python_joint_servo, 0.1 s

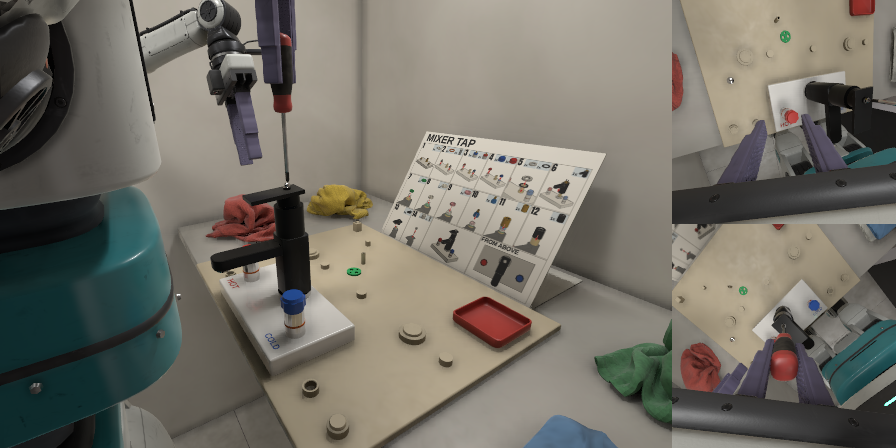R joints 136 -5 -95 75 -43 94 -48, 333 97 398, -1 0 -100, -80 -60 1, 29. L joints 91 81 -70 124 116 -92 48, 333 267 261, 0 -34 -94, 0 -94 34, 50. Torso joints 359. Base. Camera 117 -397 382, 49 79 -36, 85 -53 -2
right.servo_j([2.368, -0.088, -1.659, 1.302, -0.754, 1.640, -0.835])
right.gripper.move(0.029)
left.servo_j([1.596, 1.413, -1.230, 2.171, 2.027, -1.612, 0.830])
left.gripper.move(0.050)
torso.move(0.359)
base.move(0.000, 0.000, 0.000)

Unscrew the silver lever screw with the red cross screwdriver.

right.servo_j([2.419, -0.088, -1.716, 1.311, -0.695, 1.601, -0.492])
right.gripper.move(0.000)
